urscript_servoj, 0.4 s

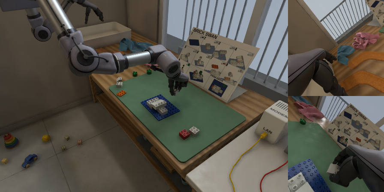R joints 3 38 83 54 -53 -28, 477 -492 86, 0 -1 -100, 95 31 0, 26, tips 15 25 124, 22 66 125, 5 66 125, -12 42 56, -28 39 51. L joints -1 4 135 3 -97 3, 414 279 262, 0 0 -100, -100 0 0, 96, tips 15 12 123, 26 -105 124, 5 -106 125, -16 -106 122, -40 -102 103. Torso joints 545. Base. Camera -88 -1041 631, 46 66 -60, 82 -57 -1
servoj([0.0443, 0.6640, 1.4501, 0.9410, -0.9288, -0.4908]) # right
rq_move(187) # right
set_thumb([0.015, 0.025, 0.124]) # right
set_index([0.022, 0.066, 0.125]) # right
set_middle([0.005, 0.066, 0.125]) # right
set_ring([-0.012, 0.042, 0.056]) # right
set_little([-0.028, 0.039, 0.051]) # right
servoj([-0.0167, 0.0617, 2.3551, 0.0494, -1.6918, 0.0477]) # left
rq_move(0) # left
set_thumb([0.015, 0.012, 0.123]) # left
set_index([0.026, -0.105, 0.124]) # left
set_middle([0.005, -0.106, 0.125]) # left
set_ring([-0.016, -0.106, 0.122]) # left
set_little([-0.040, -0.102, 0.103]) # left
set_torso([0.545])
set_base([0.000, 0.000, 0.0000])

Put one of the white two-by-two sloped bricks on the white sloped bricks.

servoj([-0.2707, 0.8400, 1.6164, 0.8541, -0.6818, -0.0478]) # right
rq_move(227) # right
set_thumb([0.019, 0.054, 0.114]) # right
set_index([0.021, 0.050, 0.120]) # right
set_middle([0.005, 0.052, 0.119]) # right
set_ring([-0.011, 0.041, 0.057]) # right
set_little([-0.027, 0.039, 0.051]) # right
servoj([-0.0164, 0.0584, 2.3548, 0.0452, -1.6916, 0.0446]) # left
